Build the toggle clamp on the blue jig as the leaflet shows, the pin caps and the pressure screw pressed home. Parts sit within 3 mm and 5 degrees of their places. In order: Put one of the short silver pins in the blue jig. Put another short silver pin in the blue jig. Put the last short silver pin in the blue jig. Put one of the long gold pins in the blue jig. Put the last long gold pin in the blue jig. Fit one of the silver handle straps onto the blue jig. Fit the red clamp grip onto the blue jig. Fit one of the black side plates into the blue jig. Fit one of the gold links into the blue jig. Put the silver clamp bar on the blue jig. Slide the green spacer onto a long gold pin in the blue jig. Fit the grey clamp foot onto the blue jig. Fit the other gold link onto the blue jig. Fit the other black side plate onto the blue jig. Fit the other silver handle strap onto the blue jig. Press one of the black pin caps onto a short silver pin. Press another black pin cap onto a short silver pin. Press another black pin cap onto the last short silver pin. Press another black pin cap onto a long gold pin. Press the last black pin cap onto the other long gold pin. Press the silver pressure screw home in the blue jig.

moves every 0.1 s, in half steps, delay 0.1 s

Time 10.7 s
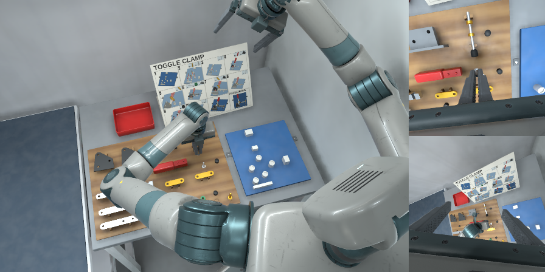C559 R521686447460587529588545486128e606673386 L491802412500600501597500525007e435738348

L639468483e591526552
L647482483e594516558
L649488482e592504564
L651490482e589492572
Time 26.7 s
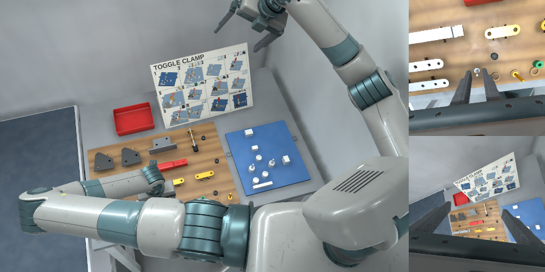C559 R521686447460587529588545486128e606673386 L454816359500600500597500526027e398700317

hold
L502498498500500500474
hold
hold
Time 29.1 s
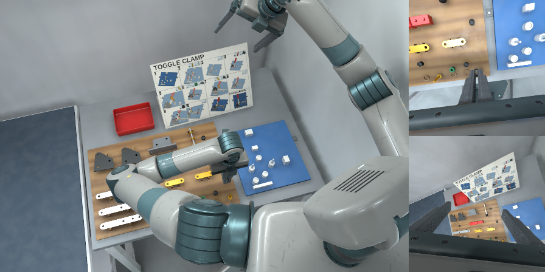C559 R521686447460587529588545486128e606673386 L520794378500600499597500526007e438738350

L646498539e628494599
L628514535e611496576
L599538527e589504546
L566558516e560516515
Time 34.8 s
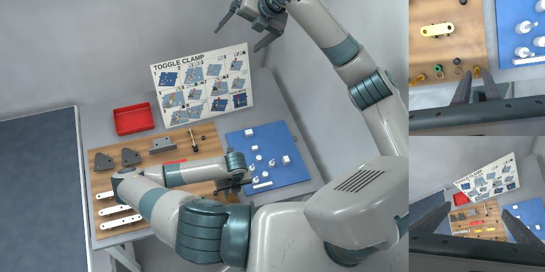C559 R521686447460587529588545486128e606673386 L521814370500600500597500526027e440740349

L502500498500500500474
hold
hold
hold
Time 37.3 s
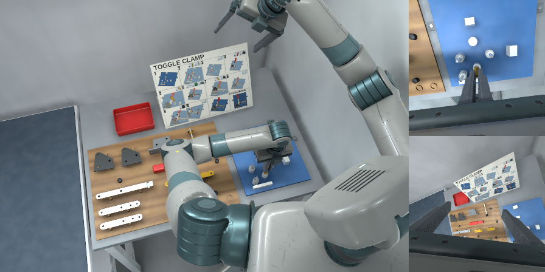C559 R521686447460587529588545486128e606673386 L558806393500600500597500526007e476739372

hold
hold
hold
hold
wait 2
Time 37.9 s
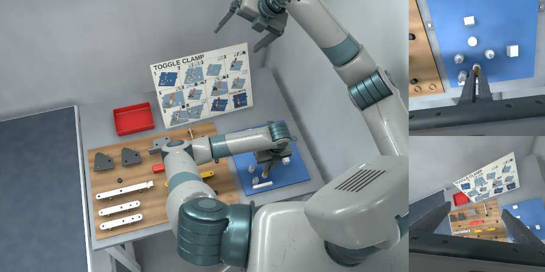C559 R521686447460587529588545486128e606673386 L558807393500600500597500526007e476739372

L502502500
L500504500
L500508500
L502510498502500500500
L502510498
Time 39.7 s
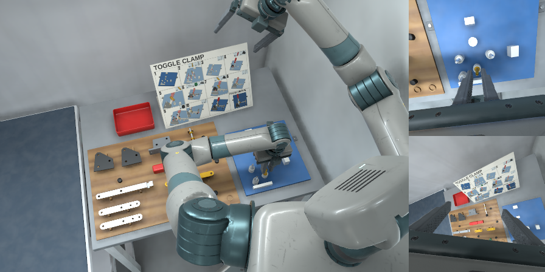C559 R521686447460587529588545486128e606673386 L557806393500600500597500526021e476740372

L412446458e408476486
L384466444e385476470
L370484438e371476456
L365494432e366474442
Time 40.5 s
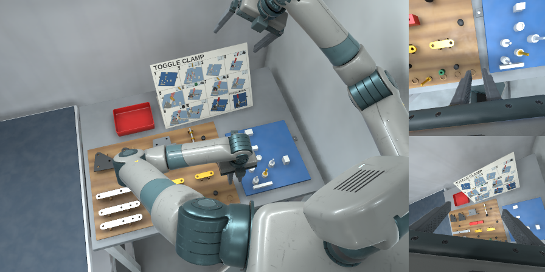C559 R521686447460587529588545486128e606673386 L522798377501600500597499526027e442732360

L363500432
L363502432
L363504432e385412410
L372514437e400412415
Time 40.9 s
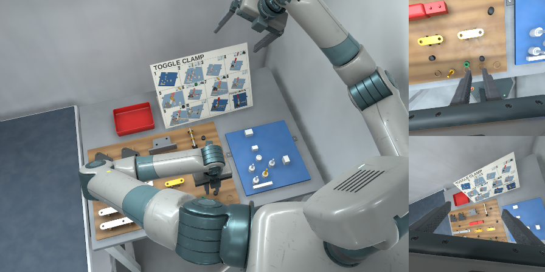C559 R521686447460587529588545486128e606673386 L498799366500600500597500526027e417720343

L386526444
L416536457
L449538472
L477532486
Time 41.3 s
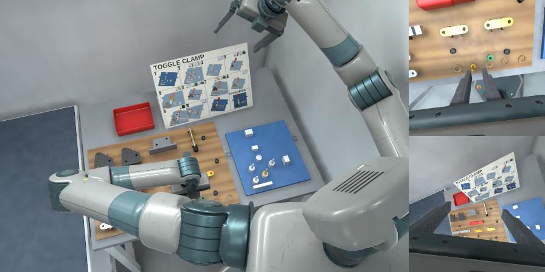C559 R521686447460587529588545486128e606673386 L483803359500600500597500526027e407711334

hold
L500510496
hold
hold
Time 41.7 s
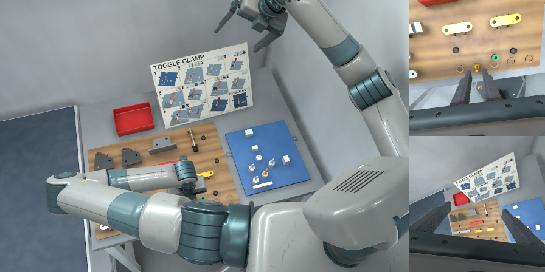C559 R521686447460587529588545486128e606673386 L481807359500600500597500526027e406711332

hold
hold
L502506500
L502514502
L502526502
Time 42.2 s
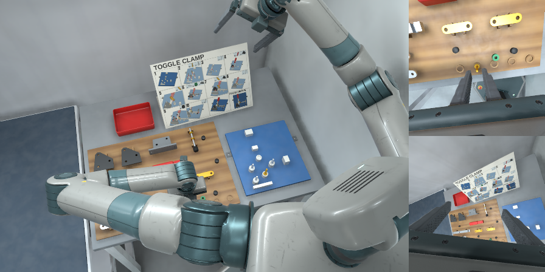C559 R521686447460587529588545486128e606673386 L481807359500600500597500526027e406711332

L502532502
L502532500
L500528500
L500518498
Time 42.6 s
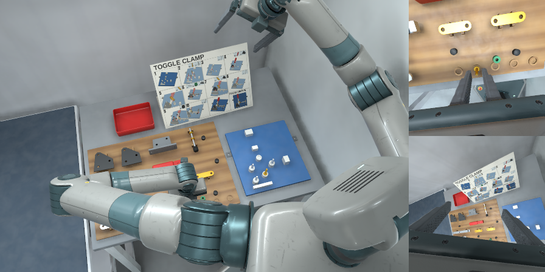C559 R521686447460587529588545486128e606673386 L481812359500600500597500526027e408713332

hold
hold
L504500498500500500474
hold
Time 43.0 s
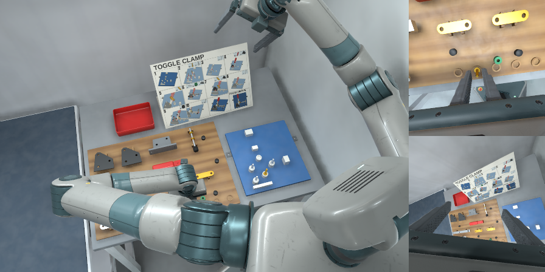C559 R521686447460587529588545486128e606673386 L481814359500600500597500526024e408714331

L502498498
hold
L502496498
L502486498
L502472498
L502442498
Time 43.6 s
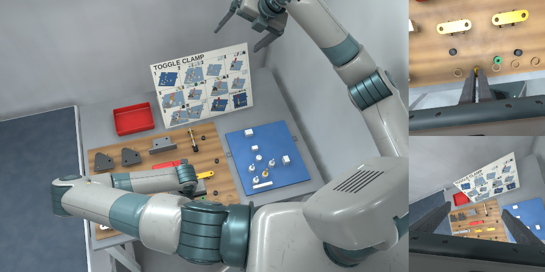C559 R521686447460587529588545486128e606673386 L481813359500600500597500526007e408714331

L506418501
L526400516
L551398535
L579418555e547524576
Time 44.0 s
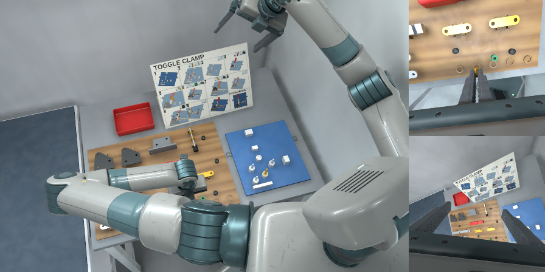C559 R521686447460587529588545486128e606673386 L482803360500600500597500526007e406710332

L601444571e575548596
L614468582e594560604
L618482586e606564603
L620488587e611558598
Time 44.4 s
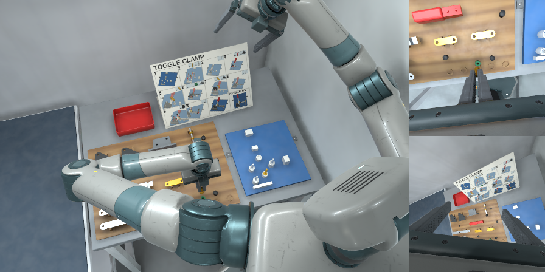C559 R521686447460587529588545486128e606673386 L496793370500600499597500526007e416716345

L622492587e617550596
L622492587
L624492587
L622492587
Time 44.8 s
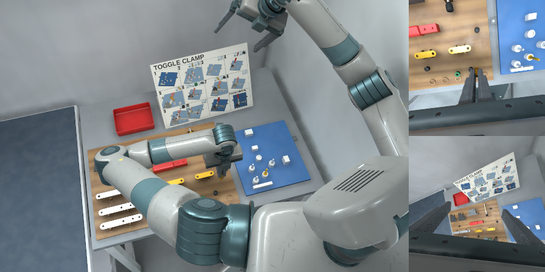C559 R521686447460587529588545486128e606673386 L514792384500600499597500526007e433724360

L622492587
L622494587
L622496585
L616502580
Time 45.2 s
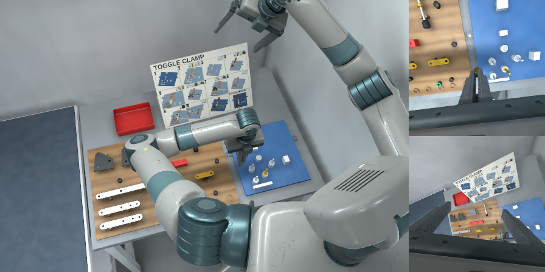C559 R521686447460587529588545486128e606673386 L533791398500600499597500526007e453728372

L603512573504500500500
L577538553e585506526
L549560534
L526572516
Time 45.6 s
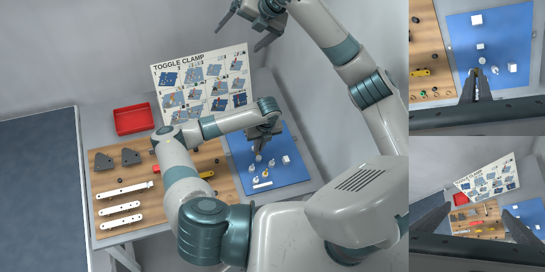C559 R521686447460587529588545486128e606673386 L550793409500600499597501526007e471729379

L511566505
L504550500
L502530500
L502518500
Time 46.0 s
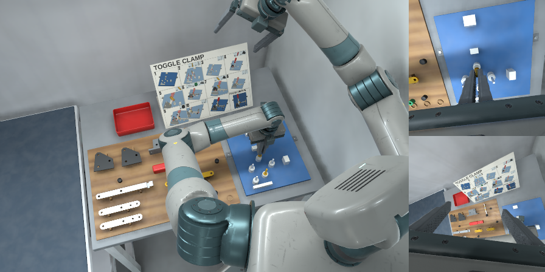C559 R521686447460587529588545486128e606673386 L553804411500600500597500526007e475732378

L502510498
hold
hold
hold
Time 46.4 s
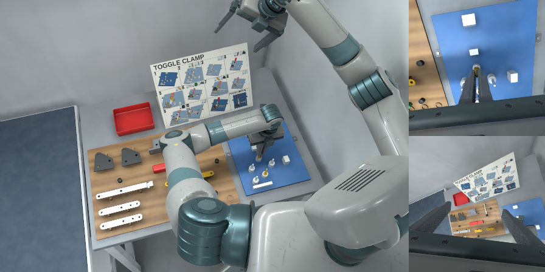C559 R521686447460587529588545486128e606673386 L553806412500600500597500526007e475733377

hold
L500500498
L500504498
L500508498
L500510498
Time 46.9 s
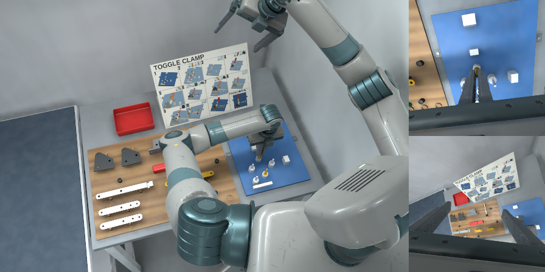C559 R521686447460587529588545486128e606673386 L553807412500600500597500526007e475734377

L502510498
L502508498
L502506498
hold
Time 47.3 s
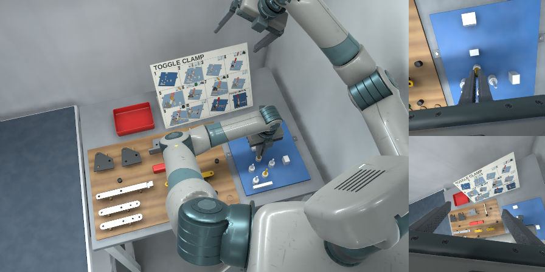C559 R521686447460587529588545486128e606673386 L553809412500600500597500526007e476734376

hold
L502500498500500500514
hold
L502500498
hold
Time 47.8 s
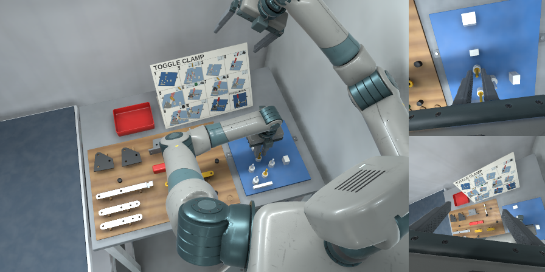C559 R521686447460587529588545486128e606673386 L553809412500600500597500526021e476734376

L502496498
L502486498
L498470496500502500500
L485450491500506500500
L464436483500512500518
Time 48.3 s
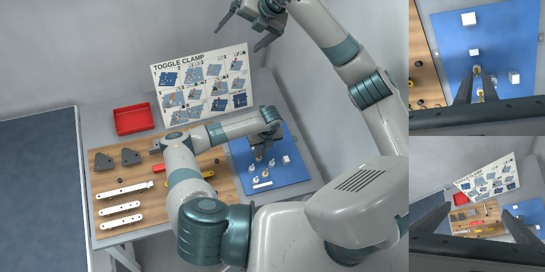C559 R521686447460587529588545486128e606673386 L553808412500600500597500526021e475734377

L431442470500522500500
L400456457500532502500e396464485
L375476447500538502500e375462471
L364488442498542500500
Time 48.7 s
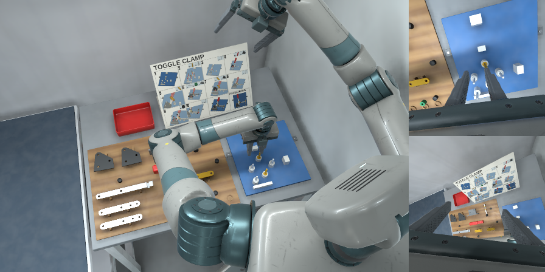C559 R521686447460587529588545486128e606673386 L544799409500600501599500516039e465730376

L360496440498544500500
L358500441498546500500
L358500439498546500500
L358500439498546502500
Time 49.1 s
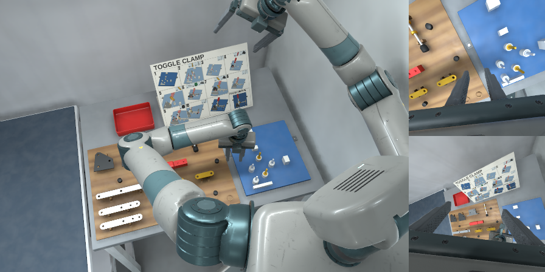C559 R521686447460587529588545486128e606673386 L522798400500600501600500493039e443724369

L358500439498544502500
L358500439500544502500
L358500441500546500500
L358500441500546500500
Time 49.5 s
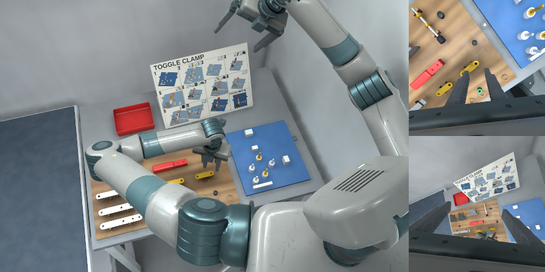C559 R521686447460587529588545486128e606673386 L500799391500600500595500469039e424715357

L358500441498546500500
L356500441500544500500
L356500439500544500500
L356500441500544500500
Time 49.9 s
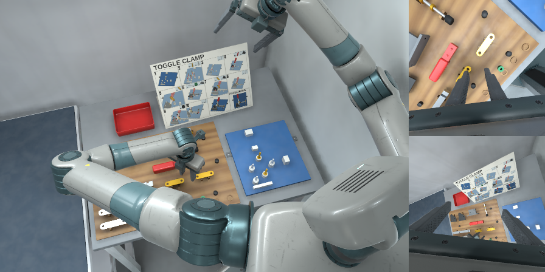C559 R521686447460587529588545486128e606673386 L477799383500600500584500446039e408703342

L358500439500546502500
L358500441500546502500
L356500441500546502500
L356500441500546500500
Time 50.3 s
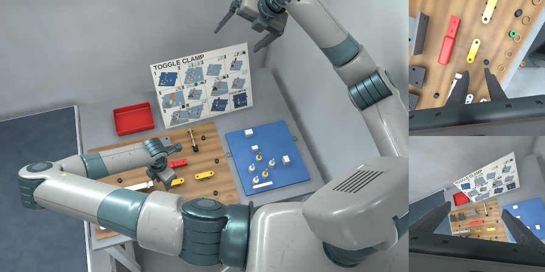C559 R521686447460587529588545486128e607673386 L455800374500600500569500427039e398689328

L356498441500546500500
L358498441500544500500
L360502440500544500500
L364506444500542500500
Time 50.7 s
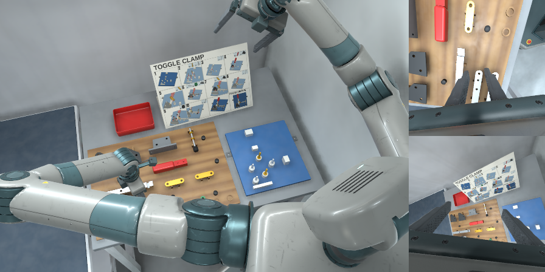C559 R521686447460587529588545486128e607673386 L432800365500600500549500413039e393676316

L381518453500538502500
L404528461500530502500
L439536473502520502500
L468536485
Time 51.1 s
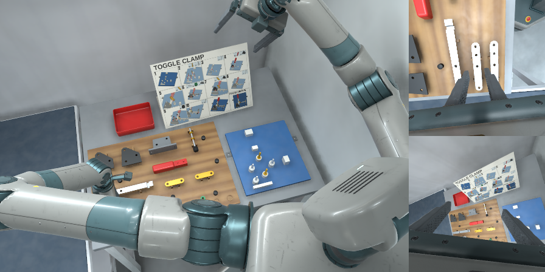C559 R521686447460587529588545486128e607673386 L413803358500600500530500405039e391668310

L489526493
L498514496
hold
hold
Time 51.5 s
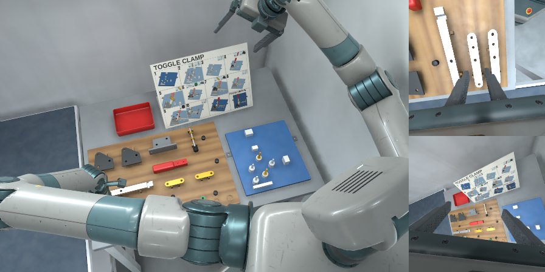C559 R521686447460587529588545486128e607673386 L409808356500600500525500403039e392670311

hold
L504508498
L504520500
L504536500
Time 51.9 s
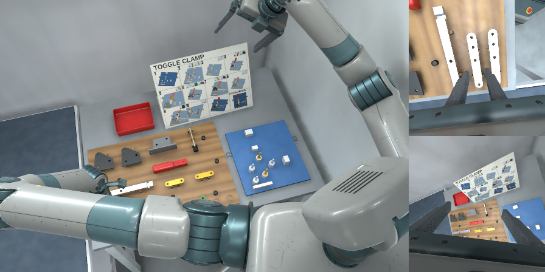C559 R521686447460587529588545486128e607673386 L409809356500600500525500403039e392670311

L504544500
L504544500
L504536498500500500500
L504524498
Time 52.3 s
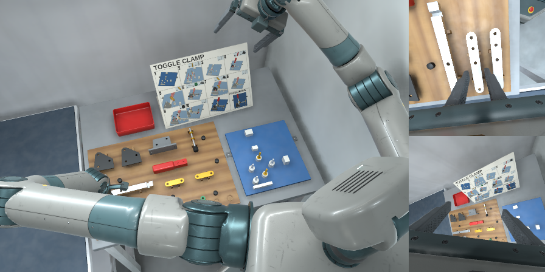C559 R521686447460587529588545486128e607673386 L409815357500600500525500403039e392675313

hold
hold
L502498498500500500462
L502498498
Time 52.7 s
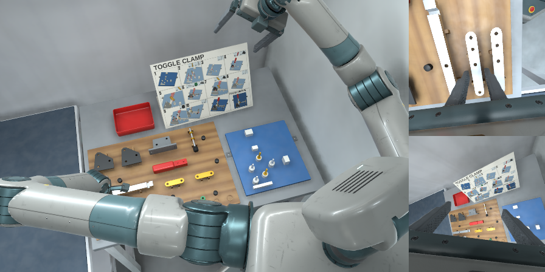C559 R521686447460587529588545486128e607673386 L409818357500600500525500403039e393678314

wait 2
L502496498
L502486498
L504470498
L508442499500498500500
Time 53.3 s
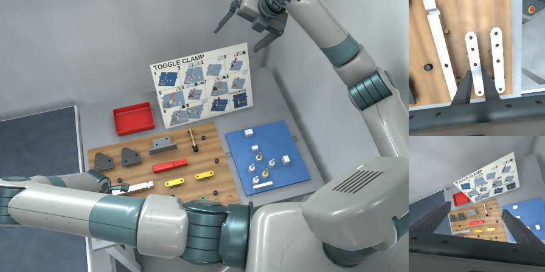C559 R521686447460587529588545486128e607673386 L409817357500600500525500403024e393678314

L520418504500494500500
L552410515500486500500
L585418526500476500500
L616440538500466500500
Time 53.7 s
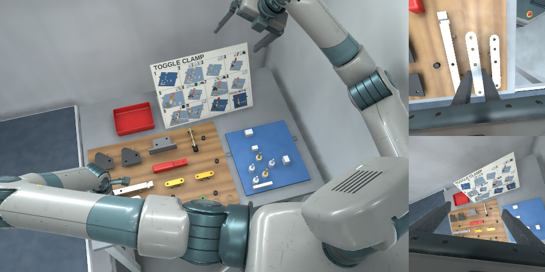C559 R521686447460587529588545486128e607673386 L413806358500600500529500404024e392671312

L632462542500460500500
L641480547500456500500
L645490547500456500500e518572565
L647492549500454500500e525580574
